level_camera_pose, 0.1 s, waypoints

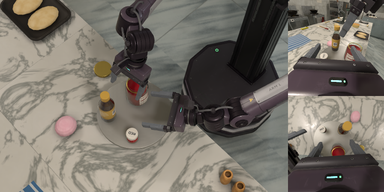R -65 1303 665, -23 95 -23, -80 -4 60, 91. L 13 1340 604, -94 24 25, 26 0 97, 102. Camera 1579, -1 90 44, 100 1 0
R484826416477595477420496560091 L503835401406524525526500597102

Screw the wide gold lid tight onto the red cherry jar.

R476832434492599490414498551090 L510839410404523519519500598102
